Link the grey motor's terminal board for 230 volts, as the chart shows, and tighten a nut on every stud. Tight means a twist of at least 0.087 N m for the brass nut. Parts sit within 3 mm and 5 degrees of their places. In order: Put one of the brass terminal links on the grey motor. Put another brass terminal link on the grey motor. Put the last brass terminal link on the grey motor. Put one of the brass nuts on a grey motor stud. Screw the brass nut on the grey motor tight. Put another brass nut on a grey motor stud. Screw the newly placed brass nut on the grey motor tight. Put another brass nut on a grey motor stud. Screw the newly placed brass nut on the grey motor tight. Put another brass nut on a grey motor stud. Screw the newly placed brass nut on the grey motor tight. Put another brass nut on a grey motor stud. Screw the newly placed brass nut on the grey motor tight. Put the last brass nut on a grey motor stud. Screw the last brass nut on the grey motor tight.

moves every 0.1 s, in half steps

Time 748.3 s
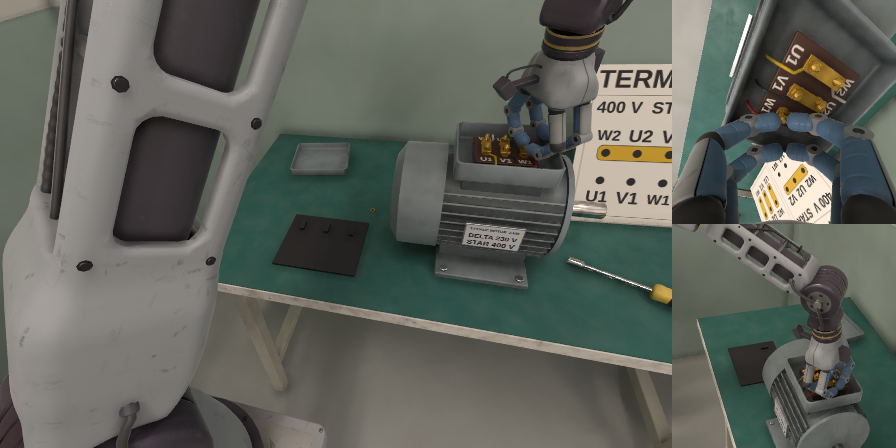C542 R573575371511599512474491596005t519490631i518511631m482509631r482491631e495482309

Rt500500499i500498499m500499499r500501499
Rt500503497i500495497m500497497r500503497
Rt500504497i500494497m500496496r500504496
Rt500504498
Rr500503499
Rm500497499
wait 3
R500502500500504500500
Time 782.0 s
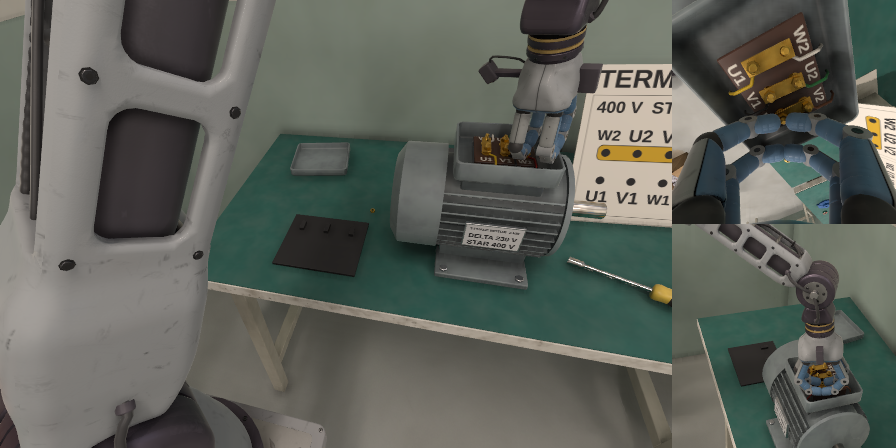C542 R572576367520598502564486576005t518489630i518510631m482506629r482494630e492480309

R497502496489534512500
R497502496489534512500
R497502496489534512500
R497502496493534510500
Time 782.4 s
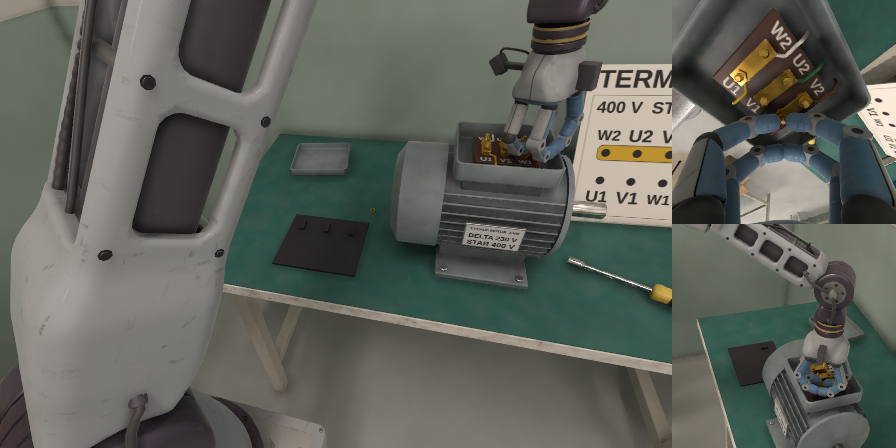C542 R571576366510599490582498557004t518489631i518510631m482506629r482494630e496484314

R496502495496536507500
R496502495495536509500
R496502498495534513500
R496502498494534515500
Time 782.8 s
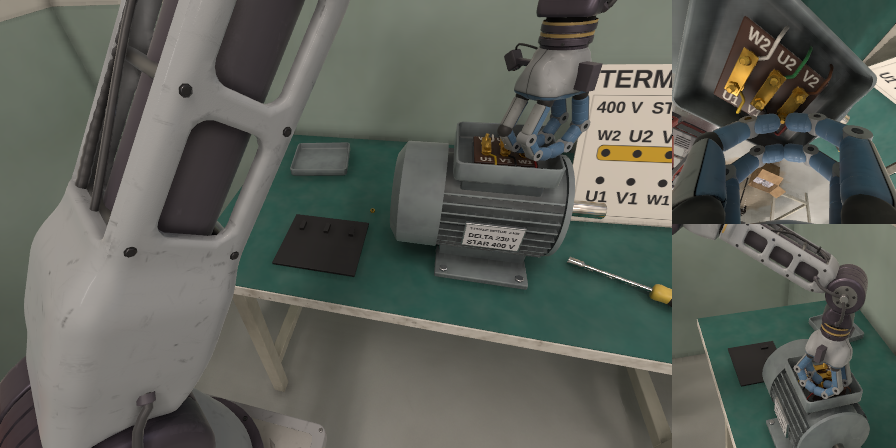C542 R570576365500599485594505534004t518489631i518509630m482506629r482494630e500488316

R496502498496532516500
R496502498496532516500
R496502498497534514500
R495502497499536511500
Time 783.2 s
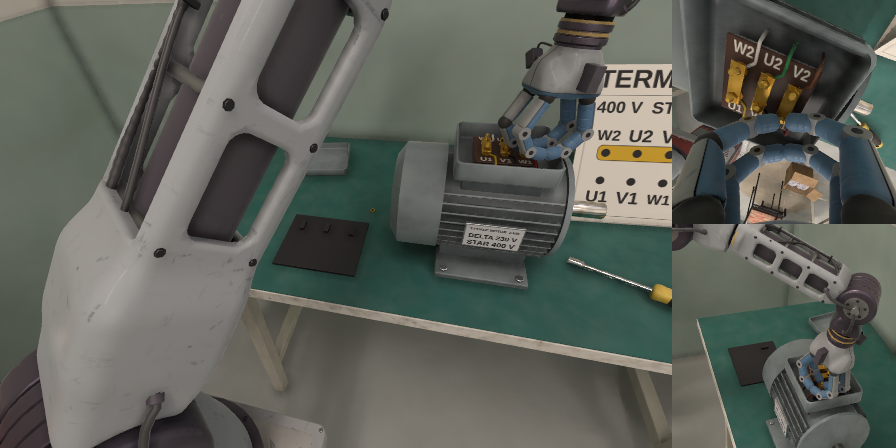C542 R569576365485598484598516509004t518489631i518509630m482506629r482494630e506492318

R494502499499536506500
R494502499501538503500
R494502499502538501500
R494502499500536500500
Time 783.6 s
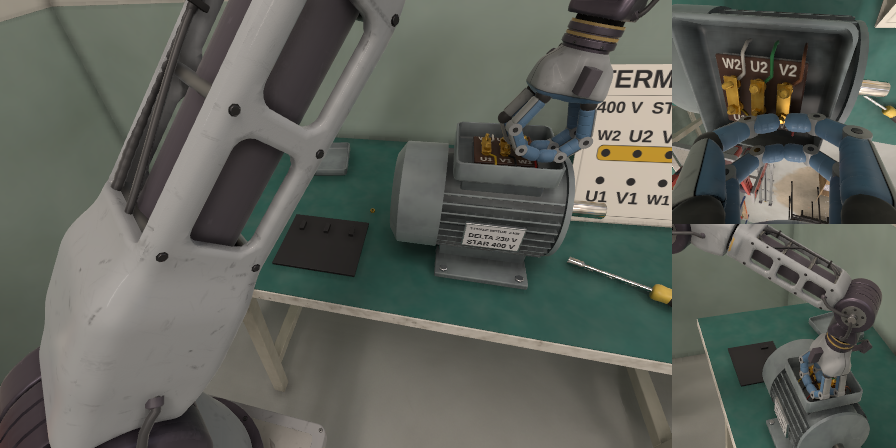C542 R567576365479597490596519481004t518489631i518509630m482506629r482494630e507492316

R493502501500536500500
R493502501500538500500
R493502501500538500500
R495502502500536500500
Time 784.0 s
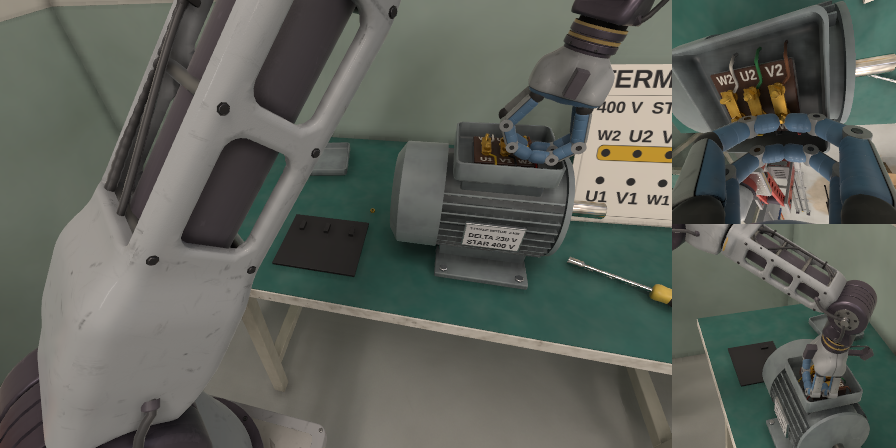C542 R566576365477597496587519455004t518488631i518509630m482506629r482494630e506491314

R494502503500536500500
R494502503500538500500
R494502503500538500500
R494502503500536500500i500494497
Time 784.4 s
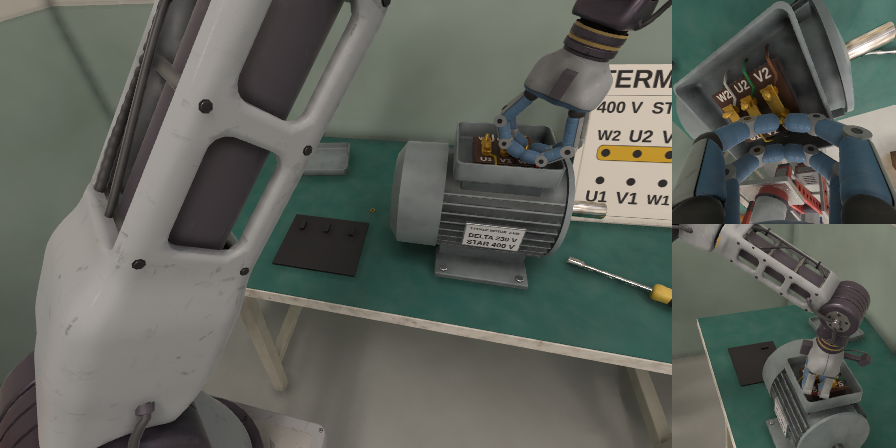C542 R565576366477597503572519433004t518488631i518509630m482506629r482494630e505489312

R495502504500536500500
R495502504500538500500
R495502504500538500500
R497502505499536502500
